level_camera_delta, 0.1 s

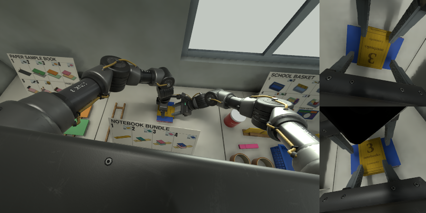R 92 768 383, -70 71 8, 12 0 99, 50. L 26 763 389, 0 100 -1, -12 -1 -99, 96. Base. Head 9 62. Camera 822, 0 88 47, 100 0 0

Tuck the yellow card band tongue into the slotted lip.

R511486499500500498500 L486475502500500494500 B500500500
